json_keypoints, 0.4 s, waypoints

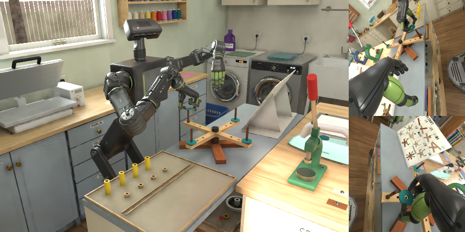R 355 -36 155, -1 0 -100, 60 80 0, 23, tips 17 21 106, 16 73 108, 6 45 64, -10 42 57, -22 41 52. L 317 290 205, -1 0 -100, -46 89 0, 72, tips 15 -3 124, 21 -90 125, 4 -90 126, -12 -91 121, -28 -93 108. Base. Camera 1088 -1209 663, -54 76 -36, 82 57 -2
{"right": {"points": [356.2, -36.6, 275.1, 342.0, -53.6, 155.2, 368.0, -19.1, 155.0], "thumb": [17.4, 20.8, 106.2], "index": [16.4, 73.1, 108.3], "middle": [6.3, 44.9, 64.1], "ring": [-10.4, 42.0, 57.1], "little": [-21.8, 41.5, 51.9]}, "left": {"points": [318.1, 290.8, 325.0, 296.0, 331.3, 205.0, 338.7, 249.7, 205.0], "thumb": [15.2, -3.2, 124.2], "index": [21.1, -90.4, 125.3], "middle": [4.2, -90.3, 125.5], "ring": [-12.4, -91.4, 121.4], "little": [-28.1, -92.9, 107.9]}, "base": [0.0, 0.0, 0.000]}

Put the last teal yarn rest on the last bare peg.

{"right": {"points": [354.4, -33.2, 274.8, 339.2, -40.5, 155.1, 356.1, -17.9, 154.9], "thumb": [17.4, 25.1, 104.7], "index": [17.5, 67.8, 106.5], "middle": [6.3, 44.9, 64.0], "ring": [-10.6, 42.3, 57.0], "little": [-21.4, 41.5, 51.7]}, "left": {"points": [318.0, 290.6, 325.0, 296.0, 331.1, 205.1, 338.6, 249.7, 205.0], "thumb": [15.2, -3.1, 125.0], "index": [21.2, -90.3, 125.8], "middle": [4.3, -90.4, 125.5], "ring": [-12.4, -91.1, 121.2], "little": [-28.1, -93.1, 107.9]}}
